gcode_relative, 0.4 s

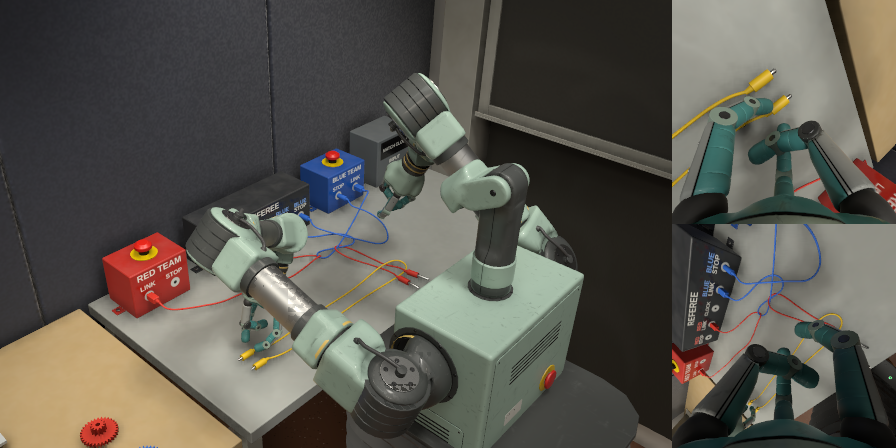R 505 -335 170, 50 0 -87, -87 0 -50, 33, tips 0 28 102, 20 11 146, -20 11 147. L 496 105 39, 1 45 -89, 2 89 45, 33, tips 0 -29 102, 20 -11 147, -19 -11 147. Base. Camera -407 819 1027, 58 -62 -53, -73 -68 1

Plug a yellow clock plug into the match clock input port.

T1 G91 G1 X0.0 Y0.0 Z0.0 A0.0 B0.0 C0.0 S33.3
T2 G91 G1 X0.7 Y4.1 Z-12.5 A0.0 B0.0 C0.0 S33.1
